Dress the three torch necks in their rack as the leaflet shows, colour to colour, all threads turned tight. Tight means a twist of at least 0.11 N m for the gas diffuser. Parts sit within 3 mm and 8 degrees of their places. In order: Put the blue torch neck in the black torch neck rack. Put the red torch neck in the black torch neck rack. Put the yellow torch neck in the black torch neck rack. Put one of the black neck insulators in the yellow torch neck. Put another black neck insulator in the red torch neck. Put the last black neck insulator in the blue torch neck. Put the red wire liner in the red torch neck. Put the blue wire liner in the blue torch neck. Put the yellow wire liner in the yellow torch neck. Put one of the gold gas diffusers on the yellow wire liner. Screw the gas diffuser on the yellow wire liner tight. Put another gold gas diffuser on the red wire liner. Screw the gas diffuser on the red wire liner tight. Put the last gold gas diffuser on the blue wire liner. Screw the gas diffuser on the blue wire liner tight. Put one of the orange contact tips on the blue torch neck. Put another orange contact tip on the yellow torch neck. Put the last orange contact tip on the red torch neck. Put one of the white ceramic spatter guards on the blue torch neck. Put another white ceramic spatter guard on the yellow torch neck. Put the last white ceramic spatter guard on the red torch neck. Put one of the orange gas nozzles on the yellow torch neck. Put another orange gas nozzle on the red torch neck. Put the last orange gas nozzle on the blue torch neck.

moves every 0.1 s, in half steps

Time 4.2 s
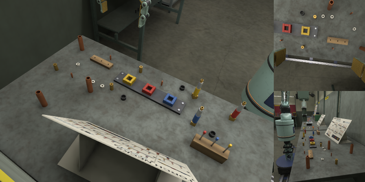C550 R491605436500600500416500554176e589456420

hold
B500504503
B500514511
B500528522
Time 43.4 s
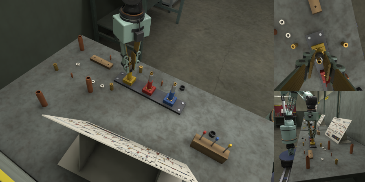C550 R501648410501600500585500553023e608516394

R500508500
R501504499
hold
R501504499500500500516
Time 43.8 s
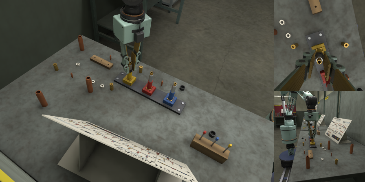C550 R501648410500600500585500553023e608515394

hold
hold
hold
hold
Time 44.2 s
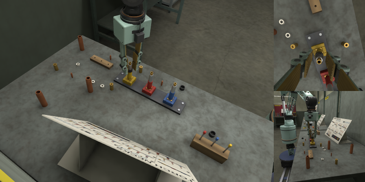C550 R502648410500600500585500553039e608515394

hold
hold
R499470499
R501438499
R514412495
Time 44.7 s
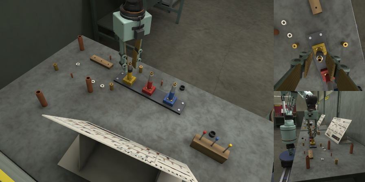C550 R501642410500600500585500553039e610513394

R533416495
R563448492
R588482491500500497505
R601508488
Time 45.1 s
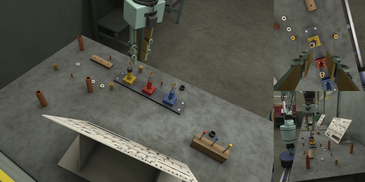C550 R513631408499600500585501553041e621500392

R603510483
R604518485500500497497
R601532488
R596548490
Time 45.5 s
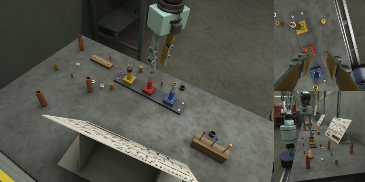C550 R534635405498600501585501553044e634487390

R588558491
R583566491
R581566492499500496503
R578570495
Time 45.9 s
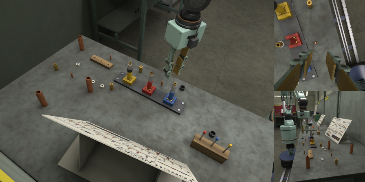C550 R551648403499600500585501553043e638484390

R574572496
R564562497
R548546497
R527526500
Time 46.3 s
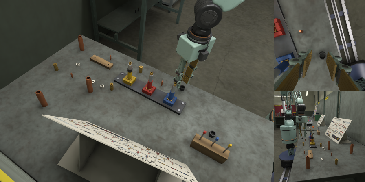C550 R564661403500600500585500553044e638484391

R508514501
hold
hold
hold
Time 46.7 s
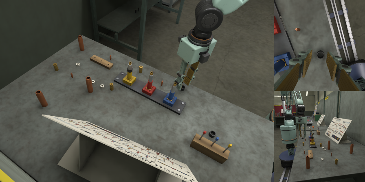C550 R566663403500600500585500553044e637485391

hold
R504512499
R510524499
R507530499
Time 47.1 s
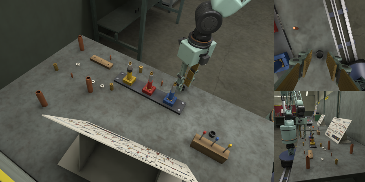C550 R567666402501600500585499553044e636486391

R503522500
R500512500
hold
hold
R500500500500500500460
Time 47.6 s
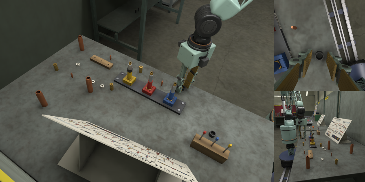C550 R567668402501600500585500553044e634487391

R500502500500500500460
R500502500500500500460
R500500500500500500464
hold
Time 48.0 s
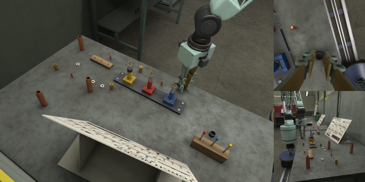C550 R567668402501600500585500553024e634487391

hold
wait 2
R500488500
R501476501
R501468501
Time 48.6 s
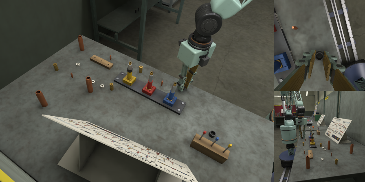C550 R567666403500600500585500553024e636486391

R499470501
R500470500
R501474499
R501484499
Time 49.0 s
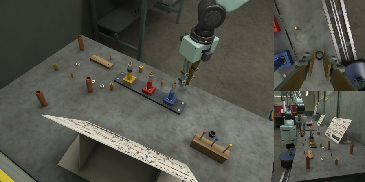C550 R567660403500600500585500553024e639483391

hold
R499500501
hold
R494496500
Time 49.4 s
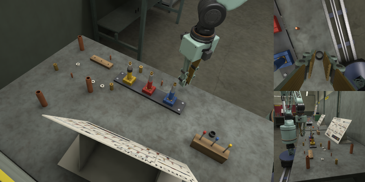C550 R567659403501600500585500553024e640482391

R473478497
R447456491
R424436487
R412428482
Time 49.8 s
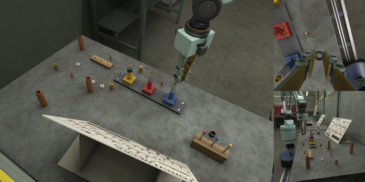C550 R558651401501600500585499553024e639482389

R409422485
R409420487
R405430486
R401446481
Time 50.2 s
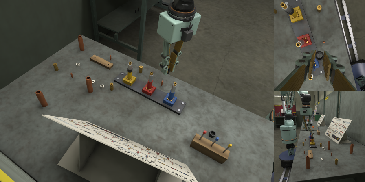C550 R539635398501600500585499553024e636485387

R406478482
R426504486
R457524490
R488526495
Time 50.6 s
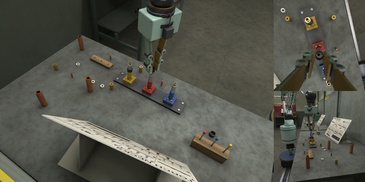C550 R524634395503600500585498553024e626494385

R501518499
R504510499
R503504500
hold
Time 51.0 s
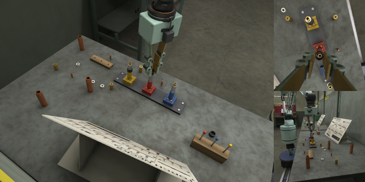C550 R525636395500600500585500553024e627493385

hold
hold
R501504499
R504508499
R503514500
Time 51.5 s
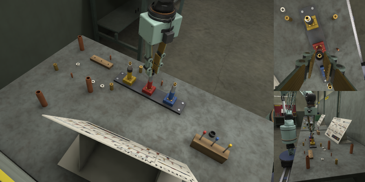C550 R525637395501600500585500553024e627493385

R501518501
R500532500
R500542500
R500544500
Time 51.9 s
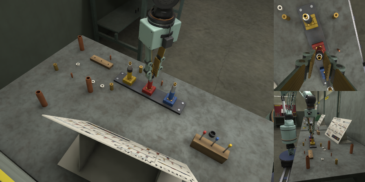C550 R525643395501600500585499553024e624496386

R499536499
R500520500
hold
R500500500
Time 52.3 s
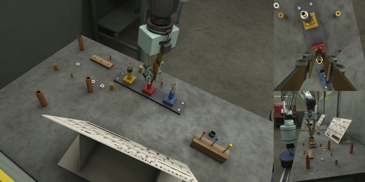C550 R525648395501600500585499553024e622497386

hold
R500500500500500500515
R500500500
hold
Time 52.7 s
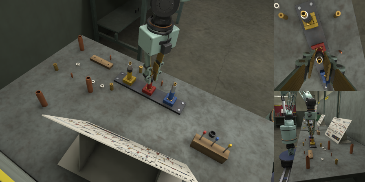C550 R525648395500600500585500553024e622497386

hold
hold
hold
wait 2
R500470500
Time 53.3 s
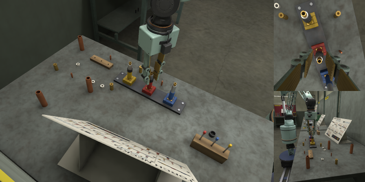C550 R525648395500600500585500553039e622497386

R503438497
R513410491500502500500
R527416479500506500504
R552446459500516500500
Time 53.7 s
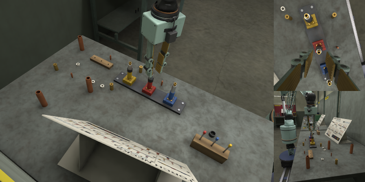C550 R527633393500600500585500552039e630490384

R573482441501524499500
R584510428500528497500
R585518424500528497500
R585524427499528499500
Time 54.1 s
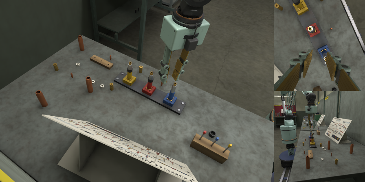C550 R543632380499600501594501535043e641480377

R586530429497528497500
R582540433497528497500
R575548434499526496500
R572552436499526496500
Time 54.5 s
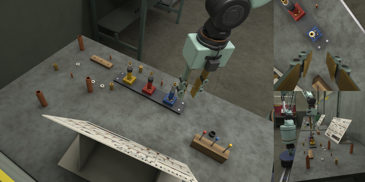C550 R560640366499600501599501516043e648476369

R570552440497528497500
R570550443497528497500
R571552442497528497505
R573554438497528497500
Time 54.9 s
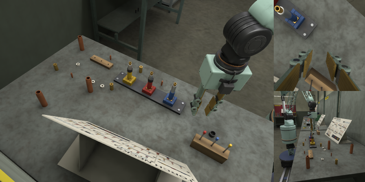C550 R574651353500600501600500496043e649475362

R572552439497526500500
R561546446499522499500
R549536456497516497497
R526524475497510497500
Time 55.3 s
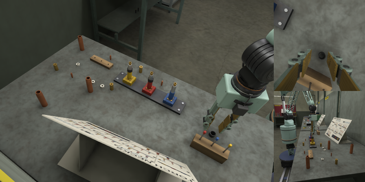C550 R587661342499600501598501480048e649476355

R510512491
R500504500
hold
hold
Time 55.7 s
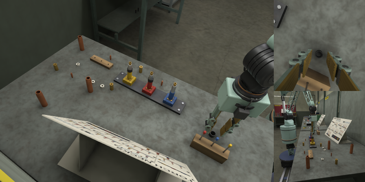C550 R588662341500600500598500478045e648477354

hold
hold
hold
R499514499
R499526499
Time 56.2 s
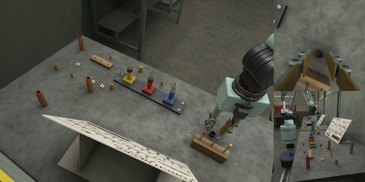C550 R588663341500600500598500478045e648477354

R499532499
R500524500
R499512501
hold
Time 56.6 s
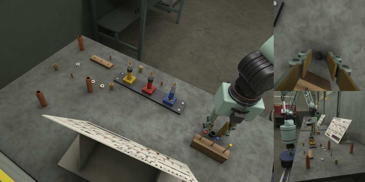C550 R588668341501600500598499478045e644480353

hold
R499500499499500501460
R500500500500500500460
R500500500500500500460
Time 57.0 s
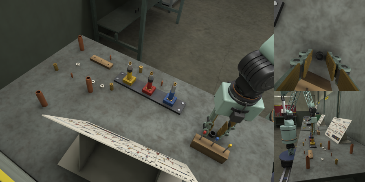C550 R588668341500600500598500478036e644480353

R500500500500500500464
R500500500
hold
hold
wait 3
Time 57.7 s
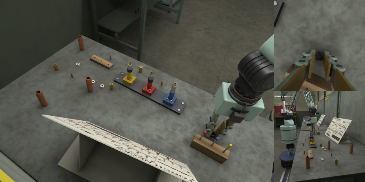C550 R588668341500600500598500478023e644480353

R500490500
R499478501
R500470500
R501472499
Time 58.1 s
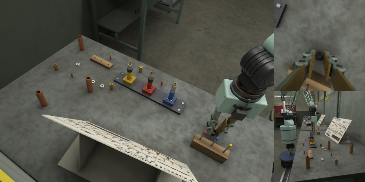C550 R588664341500600500598500478023e646478354

R501474499
R500474500
R500482500
hold
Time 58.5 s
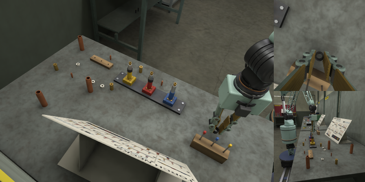C550 R588659341500600500598500478023e650475355

hold
hold
R479480521
R456460544
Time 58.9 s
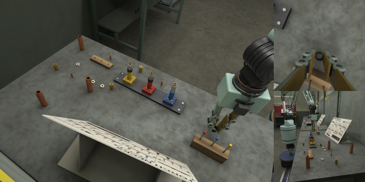C550 R585657343500600500598500478023e650475355

R441446566
R435446574
R430442575
R428440569
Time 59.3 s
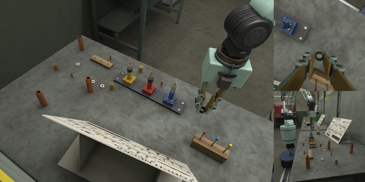C550 R572645358501600498598499478023e651474365

R428442567
R426442571
R422446575
R421456573
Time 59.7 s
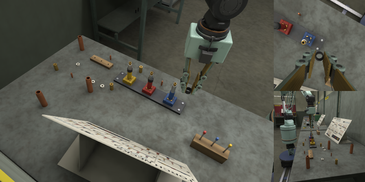C550 R557633372501600499598499478023e649475373

R431480564
R449502548
R473518527
R491522511
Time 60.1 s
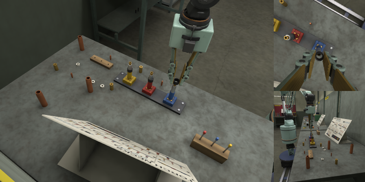C550 R548634381502600499598498478023e642479378

R501518501
R501512499
hold
hold
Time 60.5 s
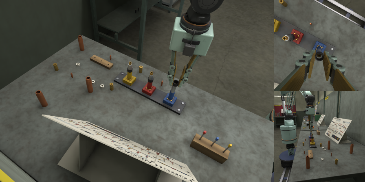C550 R548636381500600500598500478023e642480378

hold
R498504504
R500508506
R500514503
R500520500
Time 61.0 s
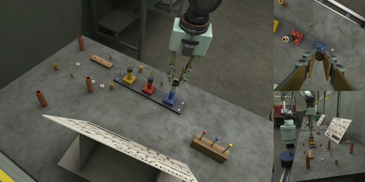C550 R548637381500600500598499478023e641480378

R499534499
R500544500
R500546500
R501536501
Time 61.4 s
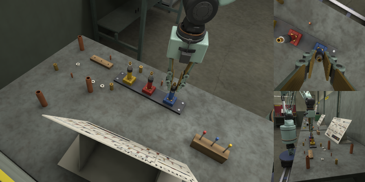C550 R548645381501600500598499478023e637484378

R500520500
hold
hold
R500502500500500500515
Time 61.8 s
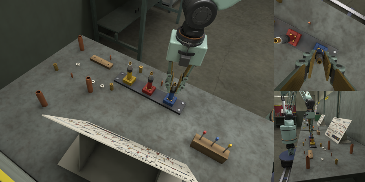C550 R548647381500600500598499478023e636484378

hold
hold
hold
hold
hold
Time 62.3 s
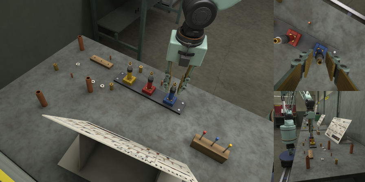C550 R548648381500600500598499478039e636485378

R501466501
R500430503
R501396504
R500392503
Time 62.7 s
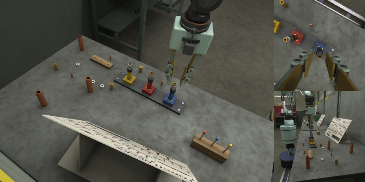C550 R548633382500600500598500478039e642480378

R501404501
R499426501
R497464500
hold
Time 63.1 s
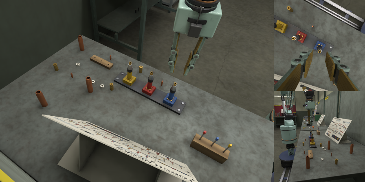C550 R548620382500600500598500478039e649475378

R499502499
hold
B499499500
B498494505
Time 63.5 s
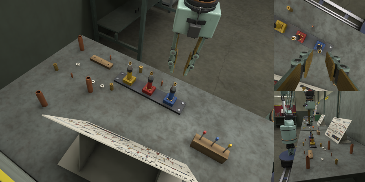C550 R548620382500600500598500478039e649475378

B496486513
B493475523
B490465532
B487455540
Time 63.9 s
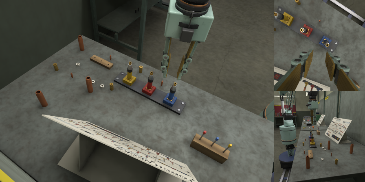C550 R539620374500600500599500485039e642475378

B483448547
B478442552
B474438557
B471436560
